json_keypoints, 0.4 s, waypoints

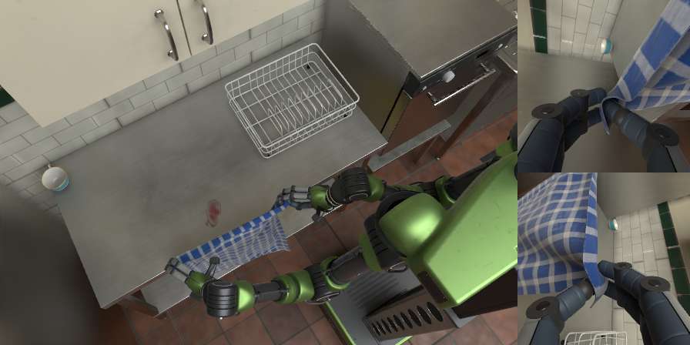R 372 328 1162, 59 74 -33, 37 11 92, 0, tips 0 -6 145, 12 2 147, -12 2 147. L 368 706 1144, 85 43 -30, -22 -22 -95, 0, tips 0 5 146, 12 -6 148, -12 -5 147. Camera 12 596 2360, 36 -19 -91, -51 -86 -3
{"right": {"points": [300.6, 239.7, 1200.8, 368.0, 327.0, 1152.5, 375.3, 329.3, 1171.0], "thumb": [0.0, -5.7, 144.8], "index": [11.5, 1.8, 147.3], "middle": [-11.5, 2.5, 147.1]}, "left": {"points": [265.6, 655.0, 1180.0, 365.7, 704.1, 1134.7, 370.2, 708.6, 1153.7], "thumb": [0.0, 5.2, 145.5], "index": [11.5, -6.0, 147.6], "middle": [-11.5, -5.3, 147.3]}}

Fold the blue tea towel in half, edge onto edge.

{"right": {"points": [289.9, 242.5, 1179.1, 363.1, 326.1, 1132.7, 369.7, 328.4, 1151.4], "thumb": [0.0, 14.7, 133.4], "index": [11.5, -15.4, 137.7], "middle": [-11.5, -16.2, 137.7]}, "left": {"points": [264.0, 662.6, 1176.6, 361.7, 715.2, 1129.7, 367.2, 718.1, 1148.7], "thumb": [0.0, -17.8, 132.8], "index": [11.5, 12.9, 137.9], "middle": [-11.5, 13.0, 138.0]}}
